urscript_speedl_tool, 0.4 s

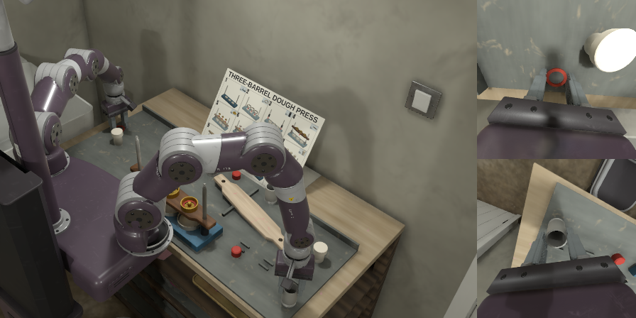R 184 1156 834, 0 100 0, -99 0 14, 40. L -397 1204 1568, 0 100 0, -75 0 -67, 39. Base. Camera 1226, 3 65 76, 100 -4 0

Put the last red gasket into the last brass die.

speedl(in_tool([0.000, 0.000, 0.000, 0.00, 0.00, 0.00]), a=5) # right
rq_move(157) # right
speedl(in_tool([0.000, 0.000, -0.022, 0.00, 0.00, 0.00]), a=5) # left
rq_move(156) # left
set_base([0.000, 0.000, 0.000])
